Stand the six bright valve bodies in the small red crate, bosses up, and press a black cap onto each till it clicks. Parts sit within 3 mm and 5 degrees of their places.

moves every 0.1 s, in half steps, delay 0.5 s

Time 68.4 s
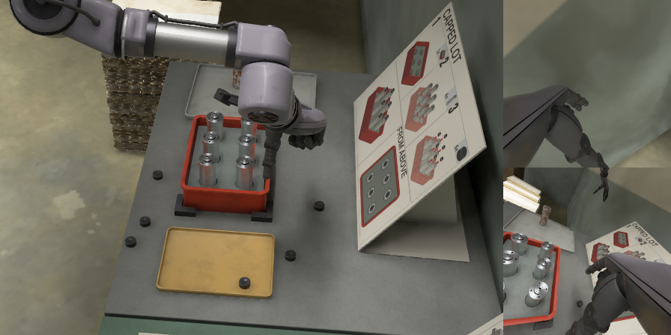C544 R523699463500600500557500582070t515489623i526604625m505544578r489540566l473537559e436628459 L597682659500600500400500508096t515512623i526395624m505394625r484394622l460398603e494632646

R513516501500504500500t500506502i500497501
R526532505500508500500t499511502i499493501
R536544507500514500500t499513502i499490501
R539546506500518500500t500513497i499489500
R539548506498520499500t500510494i499490497
R538550508498520499500t500509490i499490492
R536552507498522499500t500508488i499490488
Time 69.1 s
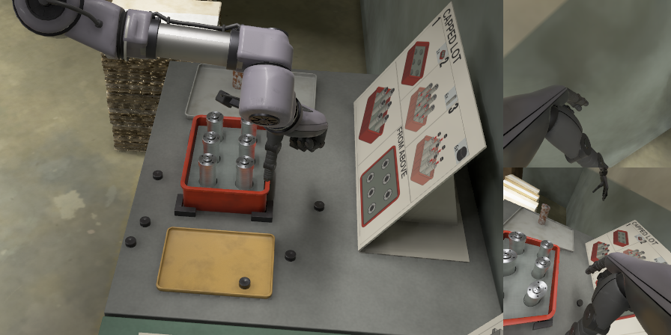C544 R524702463500600500559500581068t516491624i526603625m505543574r489540566l473537559e437629460 L597682659500600500400500509096t515512623i526395624m505394625r484394622l460398603e494632646

R535552504500522500500t500509489i499491486
R531554504498520499500t500510493i499491491
R526556505498516499500t500510497i499491496
R518554503498512499500t500502499i500497499
R513544501t501507498i500493497m500500498r500500498l500501499
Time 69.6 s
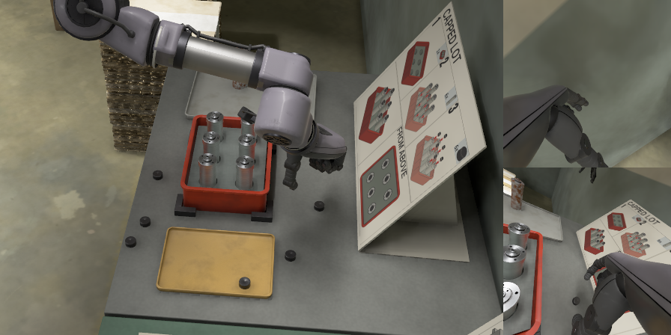C544 R534714465500600500571500571039t515510617i524584621m505543574r489540566l473537559e448636471 L597682659500600500400500508096t515512623i526395624m505394625r484394622l460398603e494632646

R504526500t500501500i500498500m500501500r500499500l500501500
R502510501500502500500t500503501i500497501m500500501
R500502500t500502500i500497500m500499500r500500499
Rt500498500i500499500m500499500r500501500l500499501
R500502500t500498500i500499500
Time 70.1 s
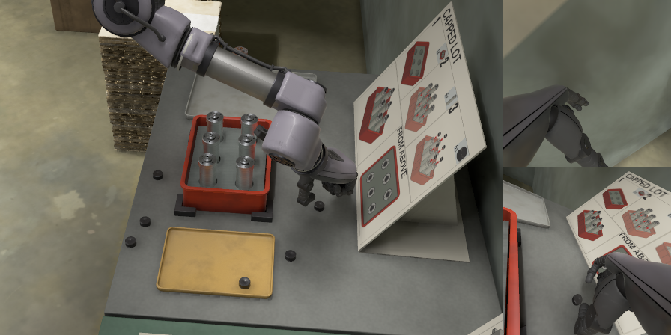C544 R541728466500600500580500559022t515521608i523572609m505543574r489540566l473537559e460638479 L597682659500600500400500508096t515512623i526395624m505394625r484394622l460398603e494632646

R500514500t500499500i500501501r500500501
R500526500498500499500t500501500m500501500
R500530500
R501524498
hold
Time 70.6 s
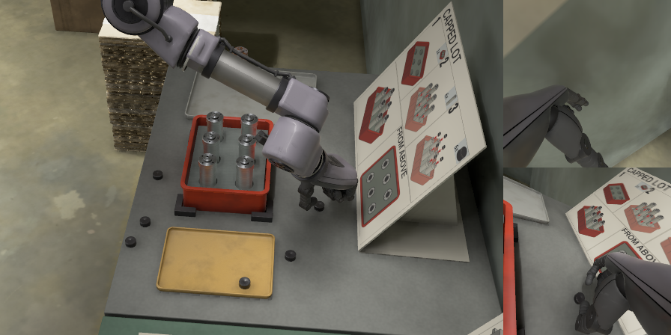C544 R541730466500600500581500559017t516523608i523568609m505543574r489541565l473537560e463638480 L597682659500600500400500508096t515512623i526395624m505394625r484394622l460398603e494632646

hold
hold
Rt500501500i500498500
Rt500505500i500495500
hold
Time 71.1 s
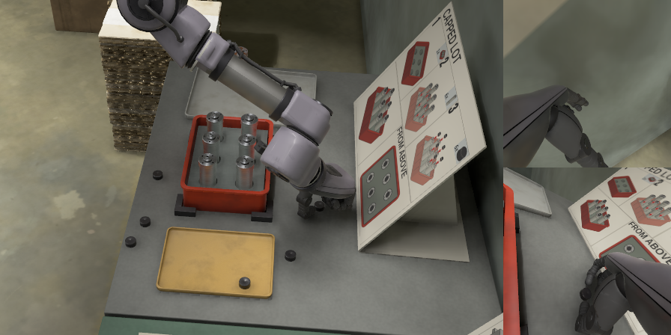C544 R542736465500600499581500559017t516524608i523568610m505544574r489540566l473537560e470636480 L597682659500600500400500508096t515512623i526395624m505394625r484394622l460398603e494632646

Ri500495500
Ri500495500
Rt500501500i500495500
R500502500t500499500i500499500
Rt500500499i500499499l500500499
R500502500t501503498i500497497m500500497r500500497l500500498
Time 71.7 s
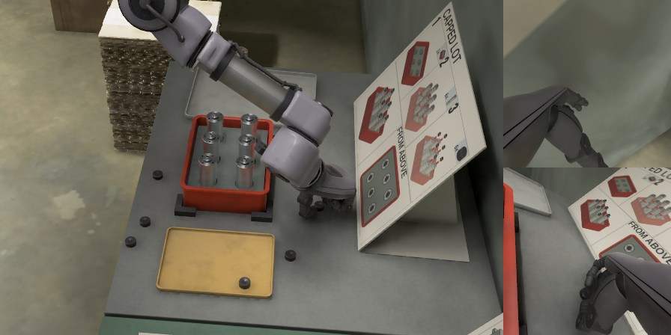C544 R541736465500600499581500559012t516527608i522564610m505544574r489540566l473537560e469636481 L597682659500600500400500508096t515512623i526395624m505394625r484394622l460398603e494632646

Rt501506498i500495497l500500497
R500502500m500500497r500500497
Rt500506499i499494499m500500497r500500497l500500497
Rm500500497
R500502500m500500497r500500497l500500498
